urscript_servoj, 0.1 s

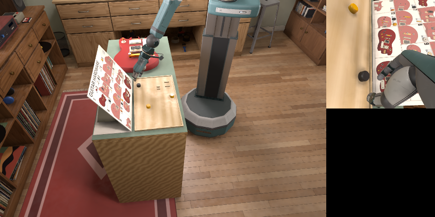R joints 40 74 71 -5 -28, 586 -452 915, -10 -29 -95, 95 -31 0, 20, tips 15 22 124, 15 71 126, 6 43 74. Torso joints 844. Base. Camera 1562 -25 1728, -67 -19 -72, -25 97 -2
servoj([0.7055, 1.2858, 1.2420, -0.0884, -0.4898])
rq_move(202)
set_thumb([0.015, 0.022, 0.124])
set_index([0.015, 0.071, 0.126])
set_middle([0.006, 0.043, 0.074])
set_torso([0.844])
set_base([0.000, 0.000, 0.0000])

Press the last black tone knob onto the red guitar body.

servoj([0.6887, 1.3166, 1.1853, -0.0738, -0.5217])
set_middle([0.007, 0.044, 0.074])
set_base([0.000, 0.000, -0.0002])
